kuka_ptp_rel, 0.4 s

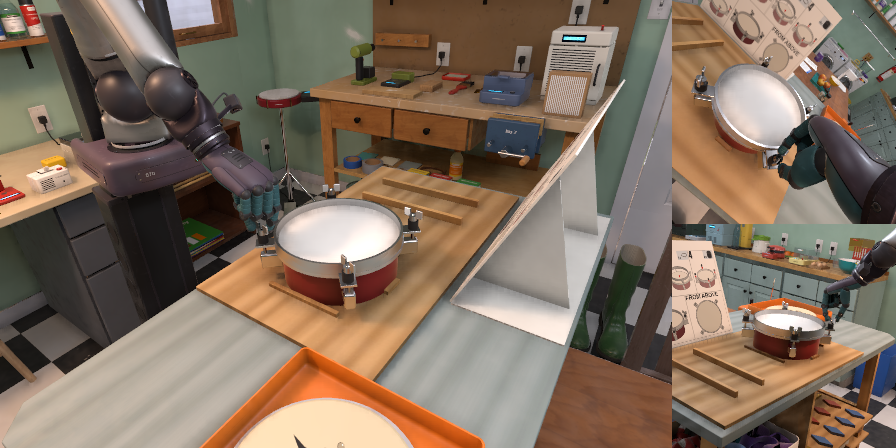R joints 39 23 35 123 39 7 -68, 490 10 116, -1 0 -100, 93 35 0, 4, tips 7 35 123, 17 62 126, 7 45 63, -11 43 56, -22 42 51. Torso joints 754. Base. Camera 1039 -318 469, -64 58 -50, 69 72 -5

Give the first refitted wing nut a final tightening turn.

PTP_REL {A1 11.15, A2 -12.20, A3 5.53, A4 0.36, A5 2.46, A6 17.76, A7 -6.83}
GRIP(24.3)
SET_thumb({thumb_x 6.5, thumb_y -16.7, thumb_z 1.0})
SET_index({index_x -0.3, index_y 17.0, index_z -1.1})
SET_middle({middle_x 0.0, middle_y -0.3, middle_z 5.8})
SET_ring({ring_x 0.2, ring_y -2.5, ring_z 6.5})
SET_little({little_x -0.4, little_y -2.0, little_z 4.1})
